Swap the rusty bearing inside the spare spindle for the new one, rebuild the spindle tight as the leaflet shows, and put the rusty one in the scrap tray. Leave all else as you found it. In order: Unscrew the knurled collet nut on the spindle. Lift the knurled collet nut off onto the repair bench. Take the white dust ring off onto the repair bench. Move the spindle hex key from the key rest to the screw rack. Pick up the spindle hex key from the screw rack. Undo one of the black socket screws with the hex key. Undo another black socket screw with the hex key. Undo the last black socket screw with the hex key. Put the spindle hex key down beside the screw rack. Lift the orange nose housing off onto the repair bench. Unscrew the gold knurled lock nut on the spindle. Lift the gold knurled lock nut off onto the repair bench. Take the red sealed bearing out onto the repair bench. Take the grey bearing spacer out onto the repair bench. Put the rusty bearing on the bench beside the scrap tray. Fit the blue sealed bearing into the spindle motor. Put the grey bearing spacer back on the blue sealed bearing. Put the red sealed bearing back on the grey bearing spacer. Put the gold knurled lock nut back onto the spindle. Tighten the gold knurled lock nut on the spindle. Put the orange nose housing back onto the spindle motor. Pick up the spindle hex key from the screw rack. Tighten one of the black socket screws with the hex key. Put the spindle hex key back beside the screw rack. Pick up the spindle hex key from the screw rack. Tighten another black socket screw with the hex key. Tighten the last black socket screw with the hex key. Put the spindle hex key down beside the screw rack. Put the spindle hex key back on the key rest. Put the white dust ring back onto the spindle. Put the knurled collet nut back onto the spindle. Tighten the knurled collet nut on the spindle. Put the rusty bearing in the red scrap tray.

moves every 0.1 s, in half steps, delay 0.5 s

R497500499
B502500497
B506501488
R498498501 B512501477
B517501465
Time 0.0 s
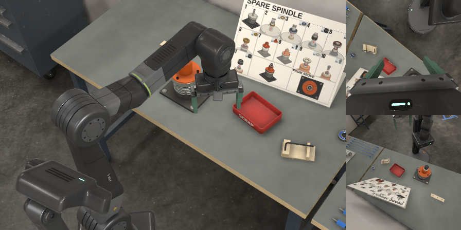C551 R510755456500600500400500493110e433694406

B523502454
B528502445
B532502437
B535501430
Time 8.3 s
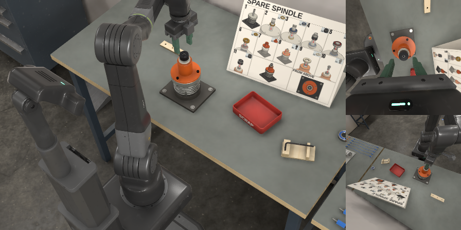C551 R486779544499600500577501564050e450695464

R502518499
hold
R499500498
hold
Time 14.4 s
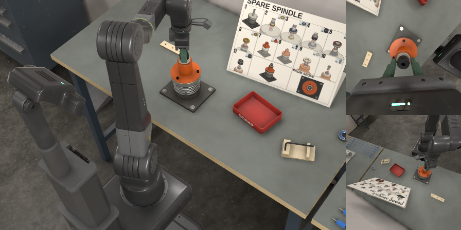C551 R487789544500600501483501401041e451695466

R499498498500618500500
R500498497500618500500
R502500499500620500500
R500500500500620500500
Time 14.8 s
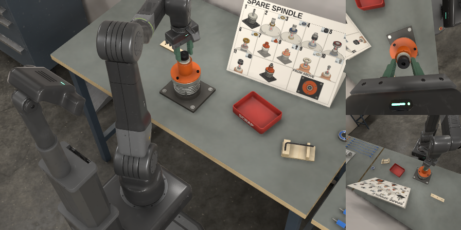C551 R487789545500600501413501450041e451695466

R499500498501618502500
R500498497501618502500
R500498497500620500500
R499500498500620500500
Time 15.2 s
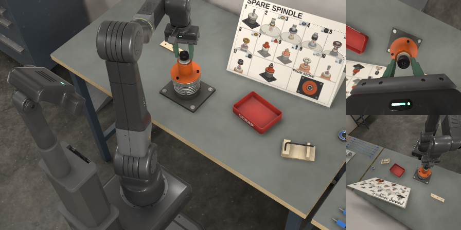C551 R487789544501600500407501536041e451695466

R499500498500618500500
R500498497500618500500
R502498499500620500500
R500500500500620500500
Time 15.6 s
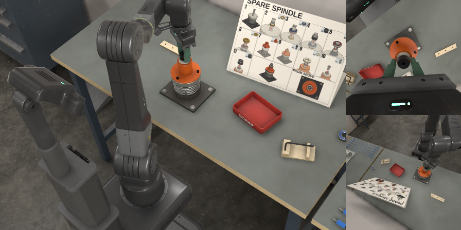C551 R487789544500600500469500595041e451695467

R499500498500618500500
R499500498502610499500
R500498497502570499500
R500498497500526500500
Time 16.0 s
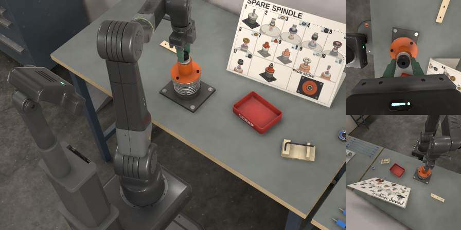C551 R487789544500600499554501584041e451695467

hold
R500500500
hold
hold
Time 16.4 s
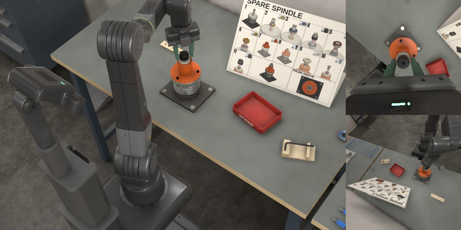C551 R487789545500600500599500513041e451695467

R499498498500500500460
hold
hold
R502500499
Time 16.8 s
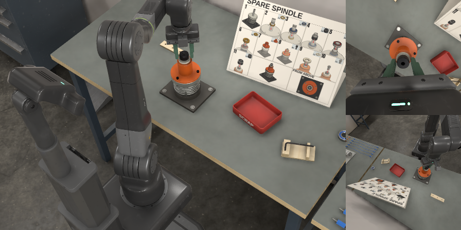C551 R487789544500600500600500502041e451695467

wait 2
R502500499500474500500
R502500499500426500500
R502500499500392500500
R502500499500382500500
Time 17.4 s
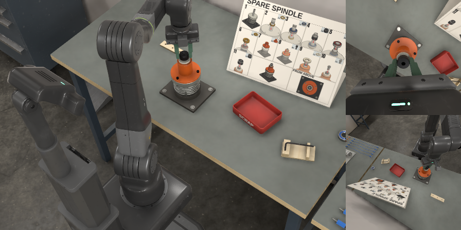C551 R486789545500600500600500502033e451695467

R500500497500382500500
R500500497500382500500
R500500497500380500500
R500500497500380500500
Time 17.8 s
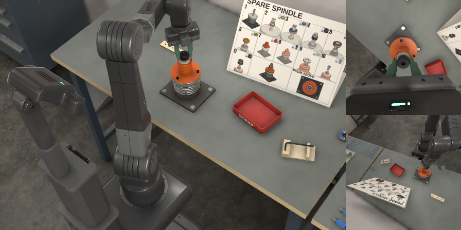C551 R487789545500600500593500537033e451695467

R500500497500380500500
R500500497500380500500
R500500497500382500500
R500500497500382500500
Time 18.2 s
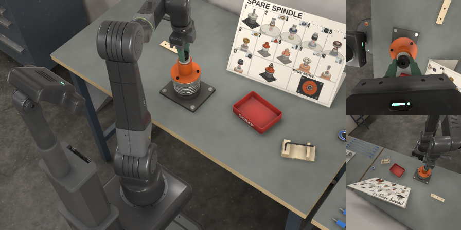C551 R487789545500600500541500591033e451695467

R500500497500380500500
R500500497500380500500
R500500497500380500500
R500500497500382500500
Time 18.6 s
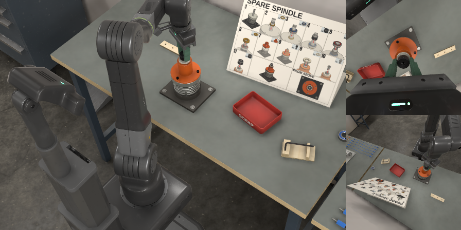C551 R487789545500600500446500584033e451695467

R500500497500382500500
R500500497500380500500
R502500496500380500500
R502500496500382500500
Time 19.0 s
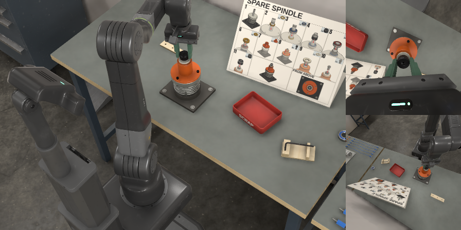C551 R487789545500600500401500511033e451695466

R502500496500382500500
R500500497500380500500
R502500499500380500500
R502500499500380500500
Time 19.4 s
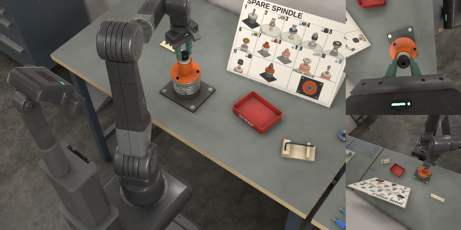C551 R486789545500600501421500438033e451695466

R502500499500382500500
R502500499500382500500
R502500499500406500500
R502500499500454500500
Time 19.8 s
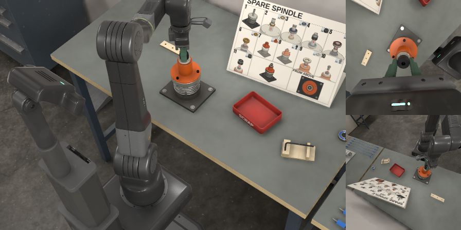C551 R486789545500600500509500400033e451695466

R502500499500488500500
hold
hold
R502500499500500500514
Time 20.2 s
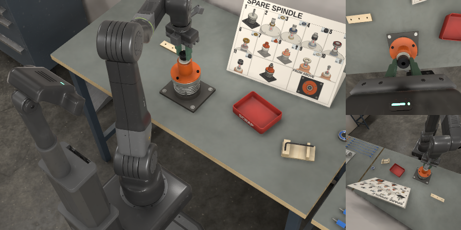C551 R486788545499600500582500442033e451695467

R502500499500500500508
hold
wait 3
R499500498500526500500
R499500498500574500500
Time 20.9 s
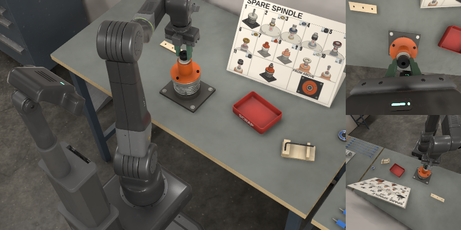C551 R486788545500600500588500452033e451695467

R500498497500608500500
R500498497500618500500
R500498497500618500500
R500500500500618500500
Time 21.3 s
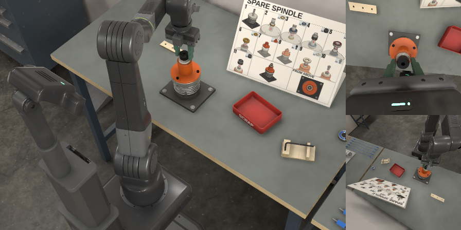C551 R487789545499600500587500450041e451695467

R500500500500620500500
R499500498500620500500
R500498497500618500500
R500498497500618500500
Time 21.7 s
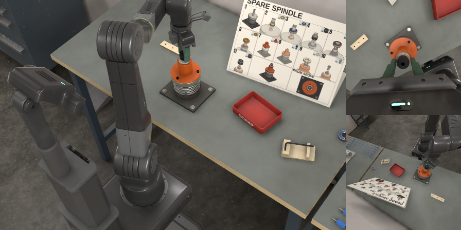C551 R487789544499600500527500404041e451695466

R500500500500620500500
R500500500500620500500
R499500498500618500500
R500498497500618500500
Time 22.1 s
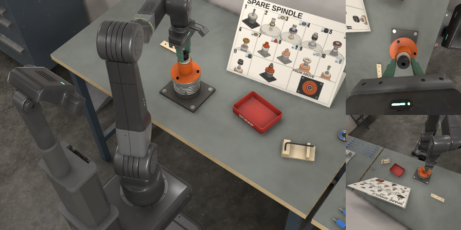C551 R487789545500600501442500418041e451695466

R500498497500620500500
R502500499500620500500
R500500500500618500500
R499500498500618500500
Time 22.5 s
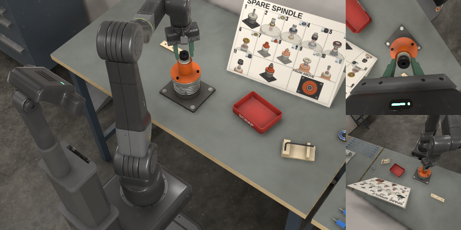C551 R487789545500600501400500493041e451695466

R499498498501620502500
R500498497501620502500
R500498497500618500500
R499500498500618500500
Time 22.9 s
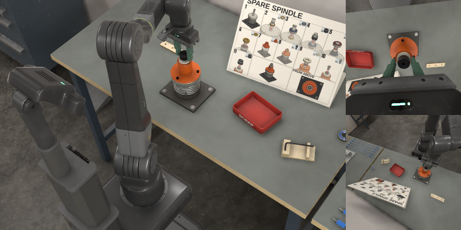C551 R487789544501600500431501573041e451695466

R500500500500620500500
R502500499500620500500
R500500497500618500500
R499498498502618499500
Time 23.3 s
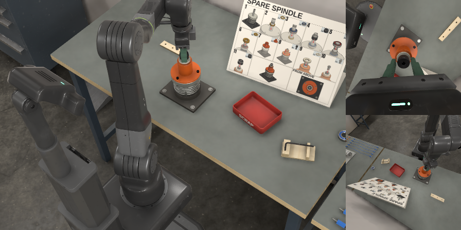C551 R487789544500600500513500599041e451695467

R499498498502592499500
R499500498500546500500
hold
hold
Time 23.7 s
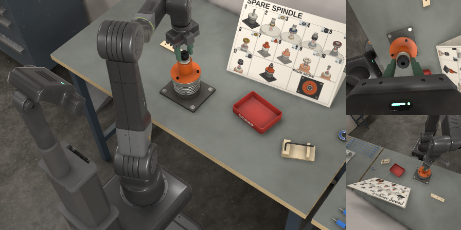C551 R487789545500600499579501562041e451695467

R502498499
R502498499500500500460
hold
hold
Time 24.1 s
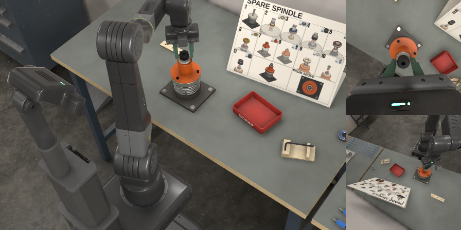C551 R487789544500600500600500502041e451695466

hold
hold
hold
R502500499500474500500
R502498499500426500500
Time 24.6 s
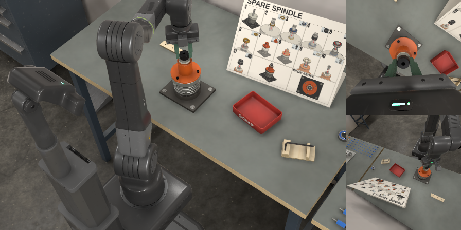C551 R486789545499600500600501502034e451695467

R502498499500392500500
R502498499500382500500
R502498499500380500500
R500498497500380500500
R500498497500380500500
R500498497500382500500
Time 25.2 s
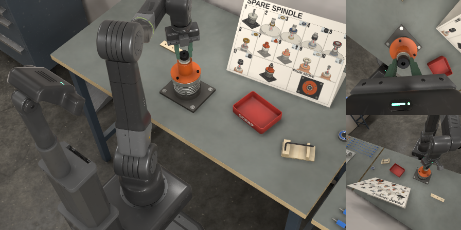C551 R487789545499600500597501526033e451695467

R500498497500382500500
R500498497500380500500
R500498497500380500500
R500498497500380500500
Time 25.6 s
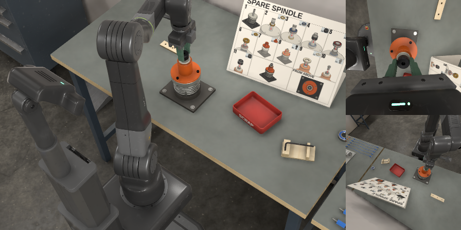C551 R487789545500600499551501586033e451695467

R500498497500382500500
R500498497500382500500
R500498497500380500500
R500498497500380500500
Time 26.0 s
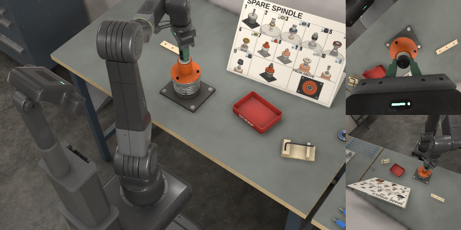C551 R487789545501600500455500589033e451695467

R500498497500382500500
R502498496500382500500
R502498496500380500500
R502498496500380500500
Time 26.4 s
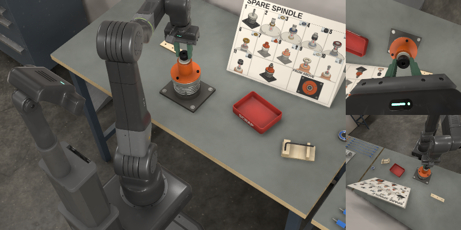C551 R487788545501600500402500522033e451695466

R502498496500380500500
R502498496499382498500
R502498499499382498500
R502498499500380500500
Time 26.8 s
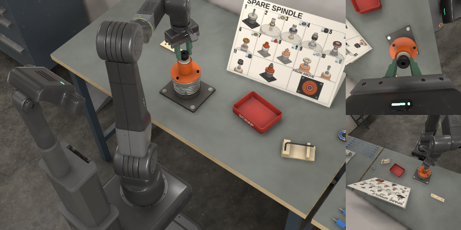C551 R486788545500600501421501439033e451695466

R502498499500380500500
R502500499500380500500
R502500499500408500500
R502500499500454500500
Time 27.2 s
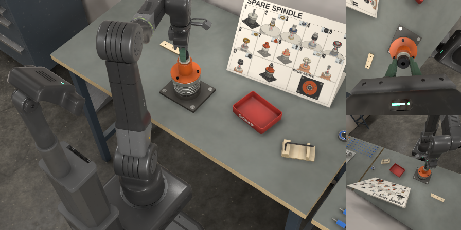C551 R486788545500600501498501400033e451695466

hold
hold
hold
R502500499500500500514
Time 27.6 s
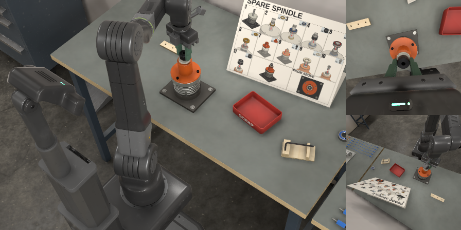C551 R486788545499600500569501427033e451695466

R502500499500500500508
hold
hold
hold
hold
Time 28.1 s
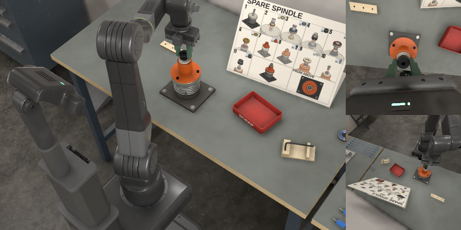C551 R486788545499600500588501452033e451695466

R500498497500528500500
R500498497500574500500
R499498498500606500500
R499500498500618500500
R500500500500620500500
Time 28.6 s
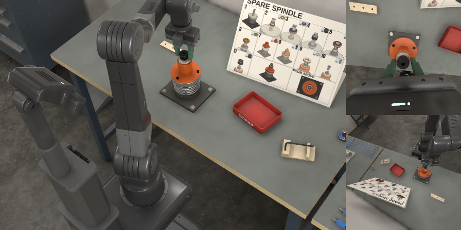C551 R487788545499600500588501452041e451695467

R502500499500620500500
R500498497500618500500
R499498498500618500500
R499500498500620500500
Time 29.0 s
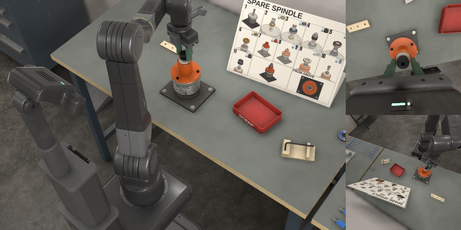C551 R487788544499600500557501418041e451695466

R500500500500620500500
R500498497500618500500
R500498497498618501500
R499500498498620501500
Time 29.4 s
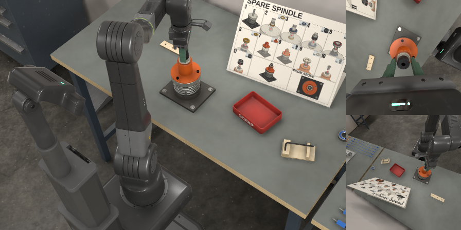C551 R487788544500600501472501404041e451695466

R500500500500620500500
R500500500502618499500
R500498497500618500500
R500498497500618500500
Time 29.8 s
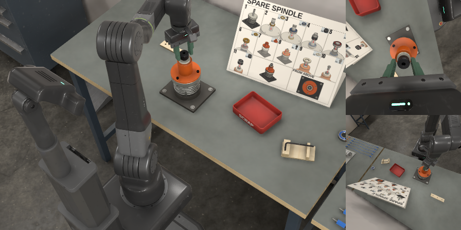C551 R487788545500600501413501451041e451695466

R502500499500620500500
R499500498500620500500
R499500498500618500500
R499498498502618499500
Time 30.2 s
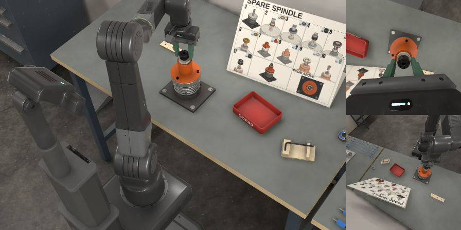C551 R487788545501600500411500546041e451695466

R502498499502620499500
R500498497500620500500
R499500498500618500500
R500500500500618500500
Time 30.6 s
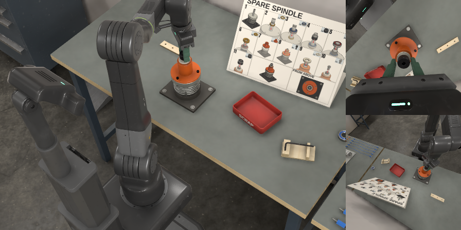C551 R487788544500600499469501595041e451695467

R500500500500620500500
R500500497502594499500
R500498497502546499500
hold
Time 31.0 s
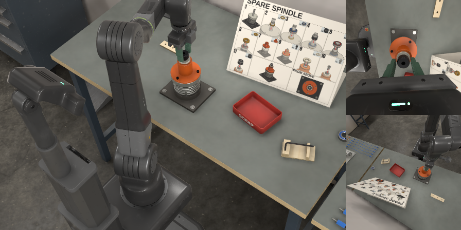C551 R487788544500600500554500584041e451695467

hold
hold
R499500498500498500460
hold
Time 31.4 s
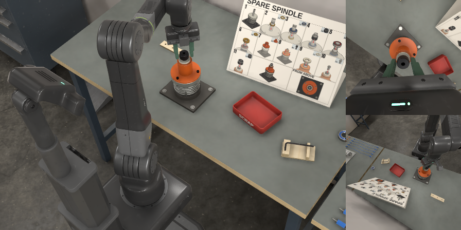C551 R487788545500600499600500507041e451695467

hold
hold
hold
hold
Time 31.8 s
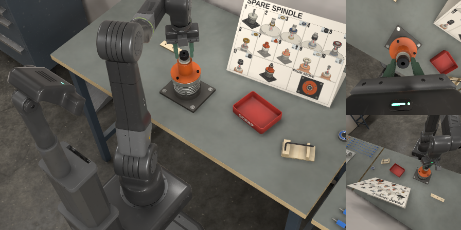C551 R487788544500600500600500502041e451695466

R502500499500474500500
R502498499500428500500
R502498499500394500500
R502498499500382500500
R502498499500380500500
R500498497500380500500
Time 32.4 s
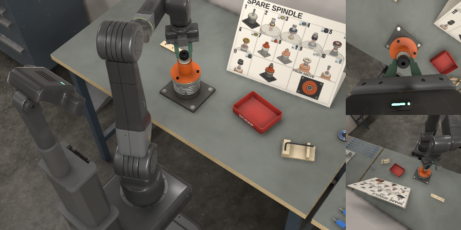C551 R486788544500600500600500502033e451695466

R500498497500382500500
R500498497498382501500
R500498497500380500500
R500498497500380500500
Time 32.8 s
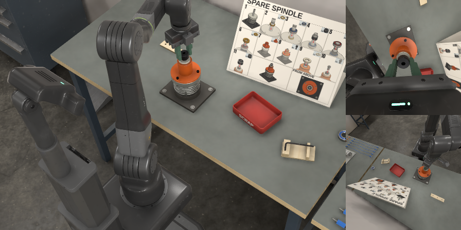C551 R487788544500600500576500565033e451695466

R500498497500382500500
R500498497500382500500
R500498497499380498500
R500498497500380500500
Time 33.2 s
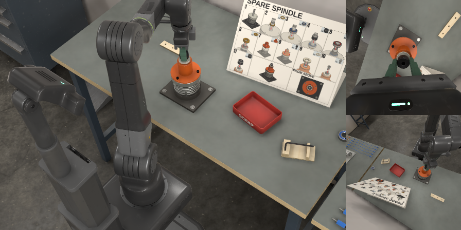C551 R487788545500600500498500600033e451695466

R500498497500380500500
R502498496499380498500
R502498496500382500500
R502498496500382500500
